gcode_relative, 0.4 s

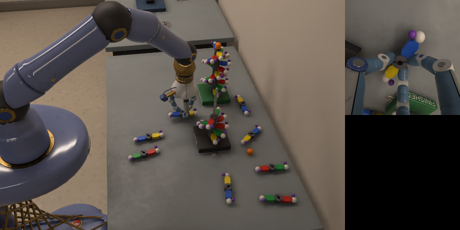R 557 197 809, 0 0 -100, 0 100 0, 17, tips 0 -21 146, 13 9 145, -10 7 145. Base. Camera 380 -711 1675, 11 72 -69, 99 -15 0

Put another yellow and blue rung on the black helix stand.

G91 G1 X-0.1 Y-0.2 Z9.4 A0.0 B0.0 C0.0 S1.5
